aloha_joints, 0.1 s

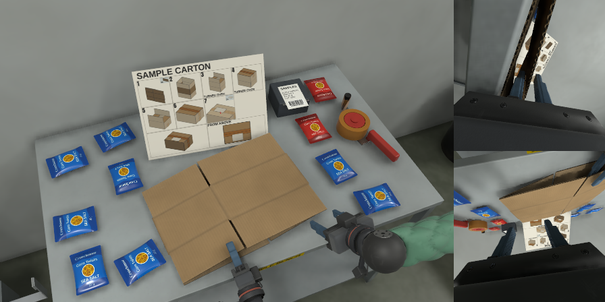R joints 70 39 -81 126 -155 86 -100, 739 -50 180, 77 6 -64, -8 100 0, 60. L joints 49 46 -84 110 -43 -65 26, 816 177 40, 100 -2 3, -2 20 98, 20. Torso joints 635. Base. Camera 396 385 1110, 55 -25 -80, -39 -92 2
[0.854, 0.811, -1.458, 1.919, -0.747, -1.140, 0.447, 0.18, 1.226, 0.682, -1.422, 2.194, -2.699, 1.507, -1.754, 0.55, 0.635, 0.000, 0.000, 0.000]

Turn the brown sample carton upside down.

[0.854, 0.811, -1.457, 1.919, -0.745, -1.140, 0.447, 0.00, 1.226, 0.682, -1.422, 2.194, -2.699, 1.506, -1.754, 0.55, 0.635, 0.000, 0.000, 0.000]
